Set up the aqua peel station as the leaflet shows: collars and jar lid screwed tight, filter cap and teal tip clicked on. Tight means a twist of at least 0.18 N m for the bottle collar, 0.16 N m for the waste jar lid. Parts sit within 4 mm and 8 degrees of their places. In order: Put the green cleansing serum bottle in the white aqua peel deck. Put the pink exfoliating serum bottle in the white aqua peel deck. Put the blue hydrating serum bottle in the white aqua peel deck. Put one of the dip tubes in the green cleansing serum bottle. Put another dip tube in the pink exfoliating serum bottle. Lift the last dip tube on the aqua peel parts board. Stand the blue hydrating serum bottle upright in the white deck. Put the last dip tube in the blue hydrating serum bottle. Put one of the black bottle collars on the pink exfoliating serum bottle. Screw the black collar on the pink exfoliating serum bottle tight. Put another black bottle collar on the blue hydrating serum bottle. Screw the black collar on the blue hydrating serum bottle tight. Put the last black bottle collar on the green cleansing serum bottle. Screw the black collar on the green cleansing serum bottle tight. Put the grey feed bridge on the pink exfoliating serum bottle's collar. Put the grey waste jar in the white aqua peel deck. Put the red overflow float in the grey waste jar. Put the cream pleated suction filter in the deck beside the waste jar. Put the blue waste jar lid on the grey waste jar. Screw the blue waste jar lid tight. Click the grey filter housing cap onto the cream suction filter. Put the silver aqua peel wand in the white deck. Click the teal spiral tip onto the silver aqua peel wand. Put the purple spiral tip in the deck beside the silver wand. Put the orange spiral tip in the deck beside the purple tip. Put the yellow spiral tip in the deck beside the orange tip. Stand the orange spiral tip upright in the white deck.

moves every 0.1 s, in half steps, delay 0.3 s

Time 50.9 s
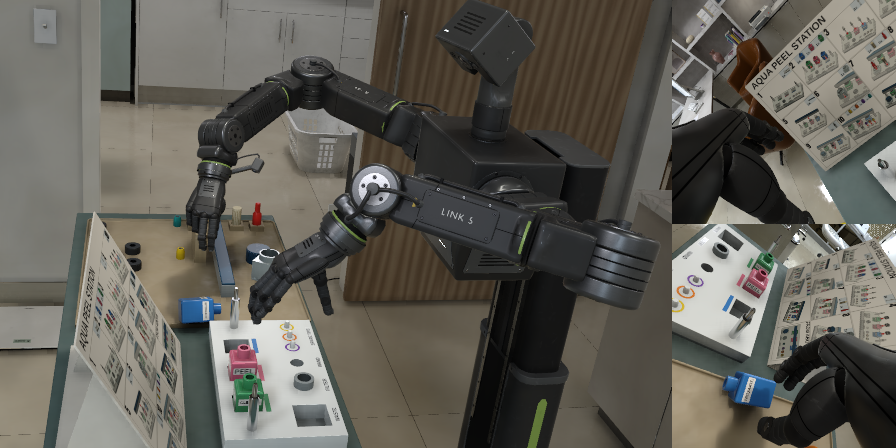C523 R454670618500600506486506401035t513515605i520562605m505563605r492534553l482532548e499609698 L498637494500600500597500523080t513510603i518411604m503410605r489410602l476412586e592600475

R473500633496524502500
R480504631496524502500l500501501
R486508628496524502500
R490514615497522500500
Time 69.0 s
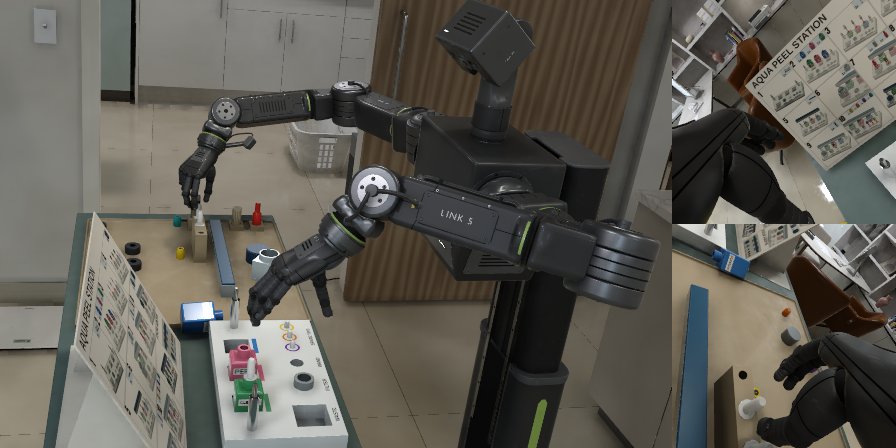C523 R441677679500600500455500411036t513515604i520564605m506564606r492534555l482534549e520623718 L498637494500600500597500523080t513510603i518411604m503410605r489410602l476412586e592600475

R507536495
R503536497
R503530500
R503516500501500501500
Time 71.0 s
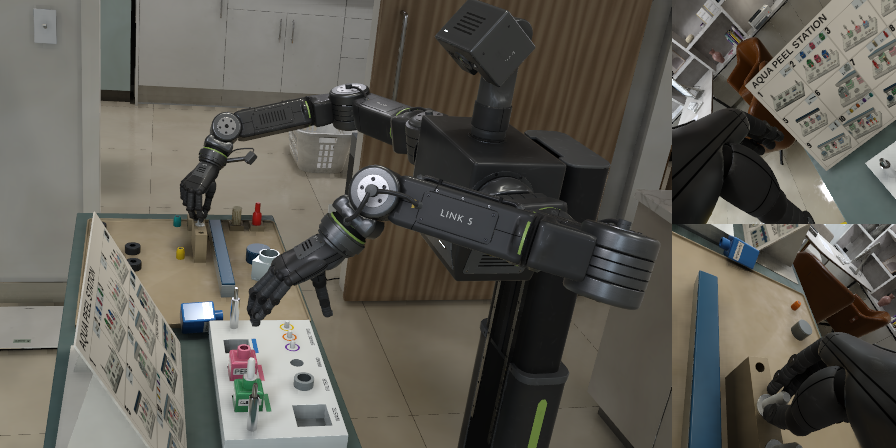C523 R442686678500600500455500411006t513528605i520546606m505547606r492534555l482533550e520625717 L498637494500600500597500523080t513510603i518411604m503410605r489410602l476412586e592600475

R503498500
R503488500r500500498l500500498
R503474500r500500498l500500498
R504452501r500500498
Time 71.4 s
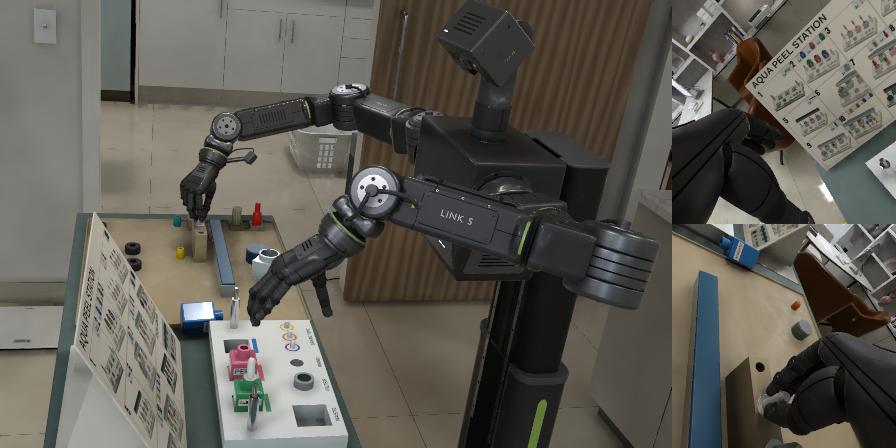C523 R442686678500600500455500411005t513528604i520546606m506547606r492534554l482533548e520625717 L498637494500600500597500523080t513510603i518411604m503410605r489410602l476412586e592600475

R504434501
R503424500
R501426499
R501436499r500501499l500501499
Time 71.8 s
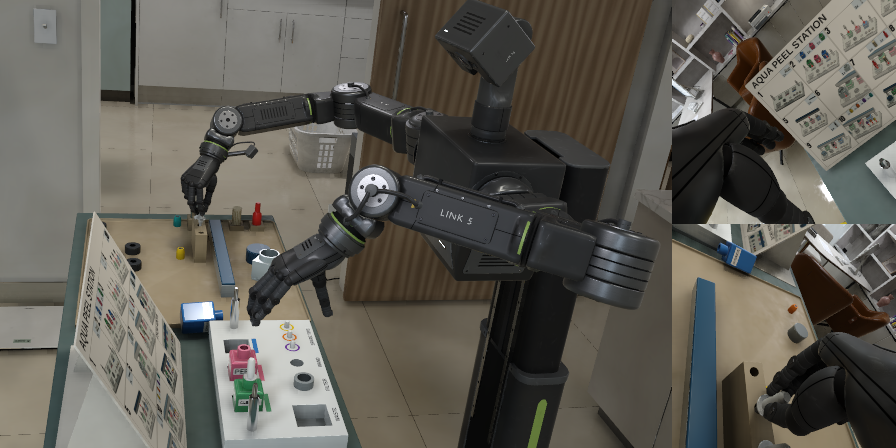C523 R442679678499600500454500411005t513528604i520546606m506546606r492534551l482533546e521624718 L498637494500600500597500523080t513510603i518411604m503410605r489410602l476412586e592600475

R503450500
R503468500
hold
hold
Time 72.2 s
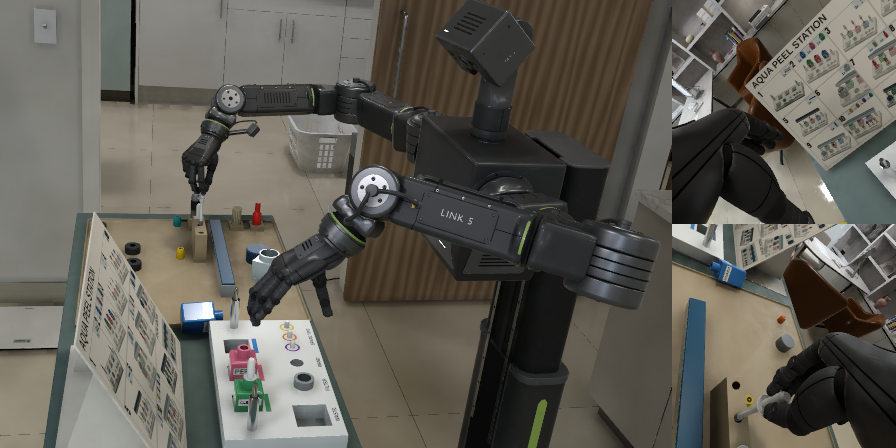C523 R442667678499600500455500411005t513528604i520546606m506546606r492534551l482534546e522622719 L498637494500600500597500523080t513510603i518411604m503410605r489410602l476412586e592600475

hold
hold
R502494483
R503490462
R507486430
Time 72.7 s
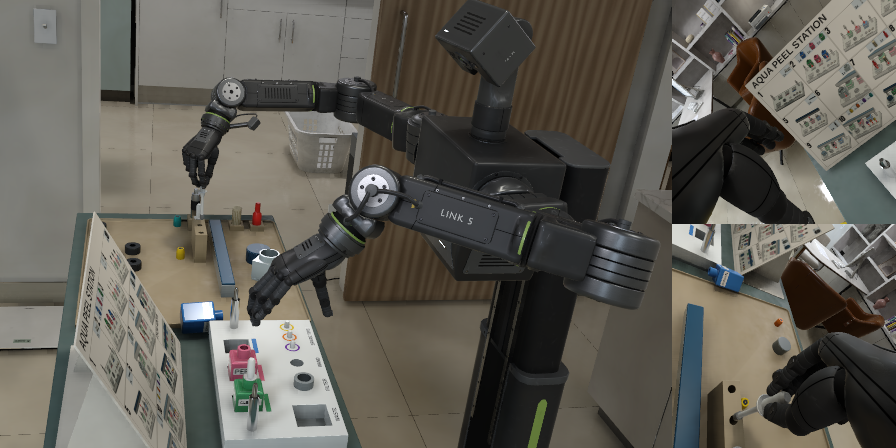C523 R442666678500600500455500411005t513528604i520546606m506546606r492535551l482534546e522621719 L498637494500600500597500523080t513510603i518411604m503410605r489410602l476412586e592600475

R510486403e477492487
R513488385e469492483
R516490379e461494478
R521492376e461498472
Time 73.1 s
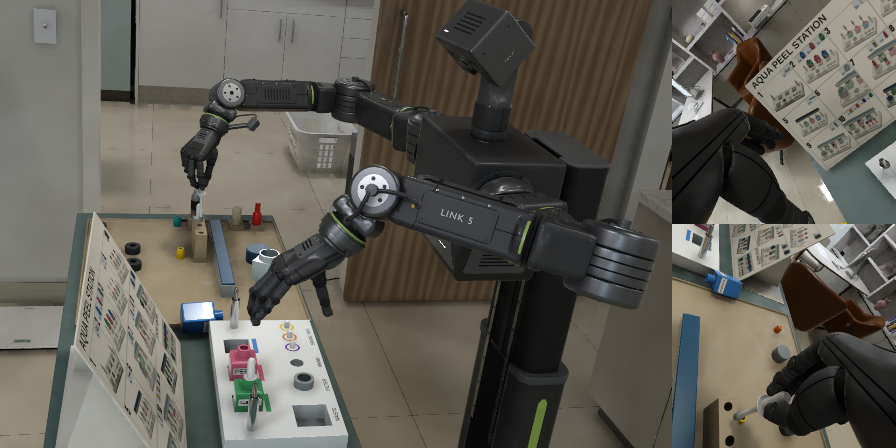C523 R443664668500600500455500411005t513528604i520546606m506546606r492535551l482534545e520621717 L498637494500600500597500523080t513510603i518411604m503410605r489410602l476412586e592600475

R525490374t500506498m499495497r500501499e456496468
R528488374t500507498m499494497l500500499e456490462
R531488377499502501500r500501498e452492461
R536490378i500498499m500495498e451494455
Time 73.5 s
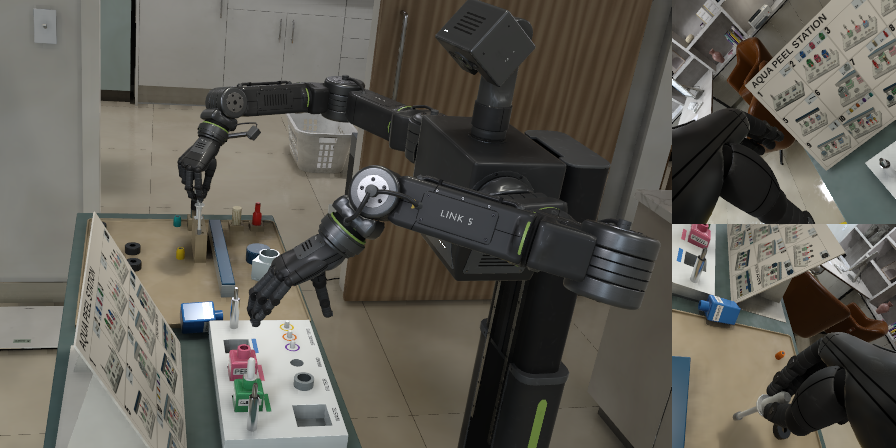C523 R445663646500600501454501411005t513528604i520546606m506546606r492535550l482534545e513620713 L498637494500600500597500523080t513510603i518411604m503410605r489410602l476412586e592600475

R540490376l500501499e448494450
R540490376e446490443
R541488378
R541486381500500500500
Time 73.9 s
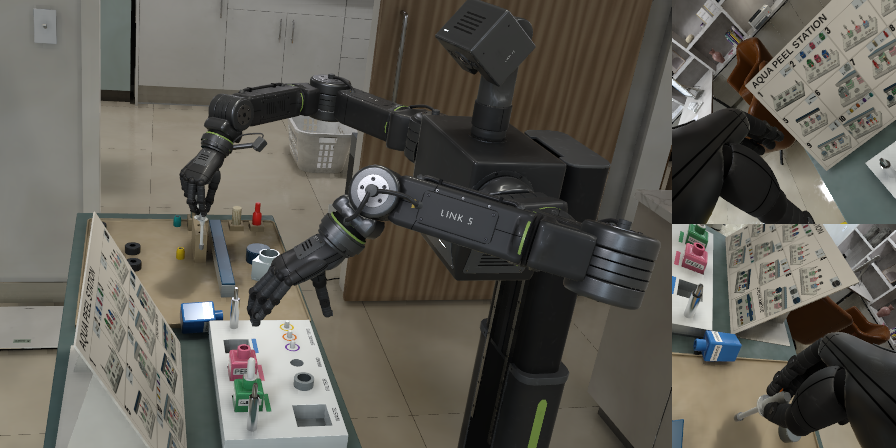C523 R451661624499600501454501411005t513529604i520545605m506546606r492536549l482534544e504619705 L498637494500600500597500523080t513510603i518411604m503410605r489410602l476412586e592600475

R541484383t499505499i499499500m499496498
R543486382500500503500r500500501l501499501
R544488380r500499501e452482407
R545492379
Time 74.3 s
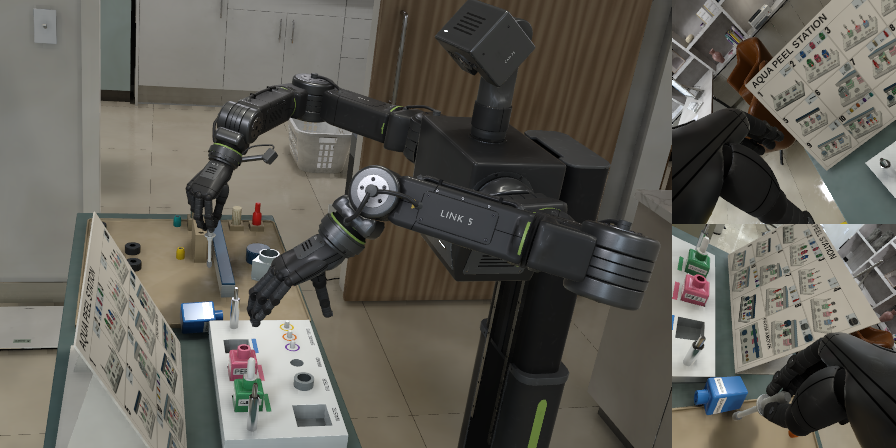C523 R457659603500600501453501411005t513529604i520546605m505546606r492536548l482535544e495616693 L498637494500600500597500523080t513510603i518411604m503410605r489410602l476412586e592600475

R545494379t499506498i500498499
R548498379m500495498
R550498380t499507498
R553500383r500501499l500501499e482488383
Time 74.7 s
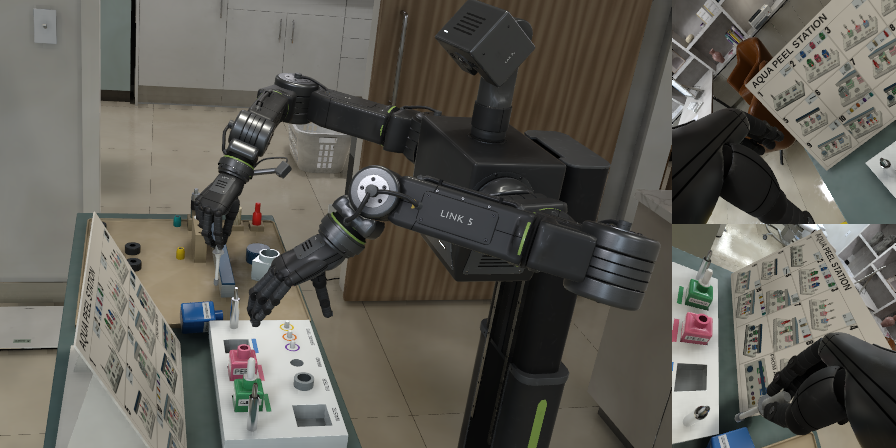C523 R465657581498600502454501411005t513529605i520546606m505546606r492535549l482534545e486614676 L498637494500600500597500523080t513510603i518411604m503410605r489410602l476412586e592600475

R553502389
R547508402499502501500
R540514417
R529524448
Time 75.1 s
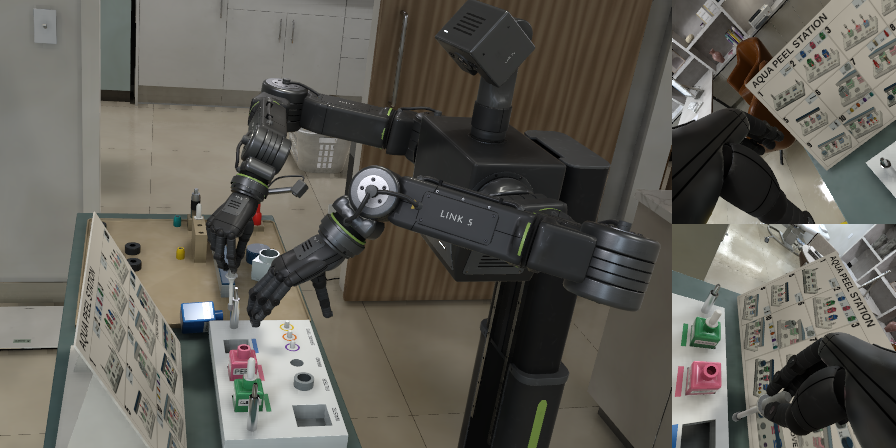C523 R473657560499600502454501411004t513529604i520545605m505546606r492536549l482535544e483612656 L498637494500600500597500523080t513510603i518411604m503410605r489410602l476412586e592600475

R519528476
R510520495t499505498
Rt499504499i500499500m500496498
Rr500499501l500499501
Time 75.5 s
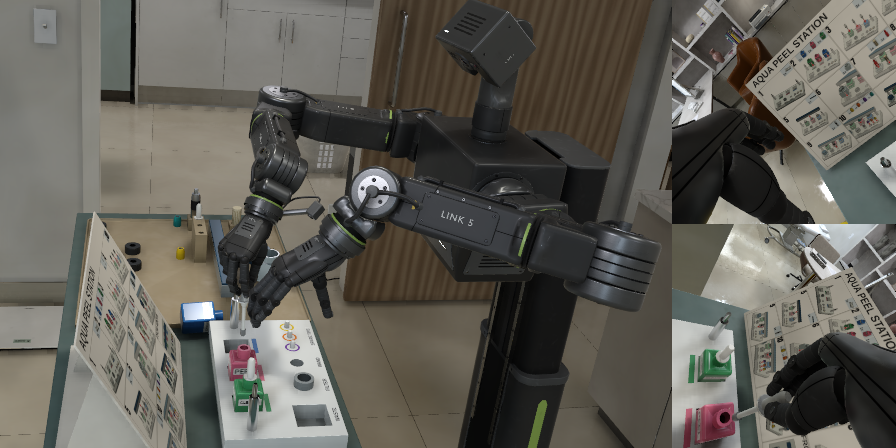C523 R479661548498600502453501412004t513529604i520545605m505546606r492536549l482535544e483614644 L498637494500600500597500523080t513510603i518411604m503410605r489410602l476412586e592600475

R501500501
Rt499505498
hold
R503502503
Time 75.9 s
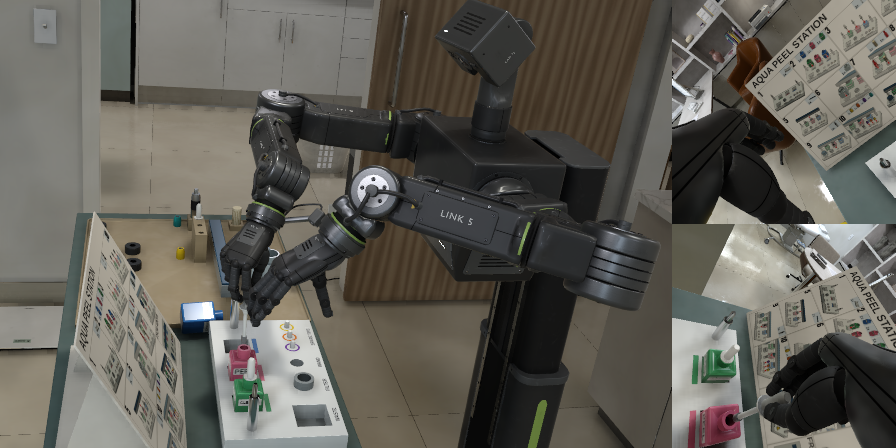C523 R479662548498600501453500412005t513528605i520545606m505546606r492535549l482534545e483614644 L498637494500600500597500523080t513510603i518411604m503410605r489410602l476412586e592600475

R504504504499500501500
R507508504
R507508504497500503500
R507508504
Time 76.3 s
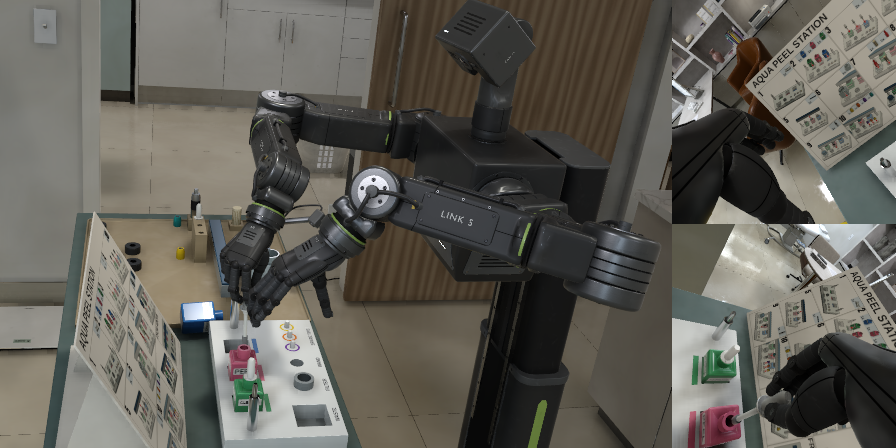C523 R480663548498600501453500412005t513528604i520545606m505546606r492535549l482534545e483615644 L498637494500600500597500523080t513510603i518411604m503410605r489410602l476412586e592600475

R504510504
R504510504
R504510504
R503510503
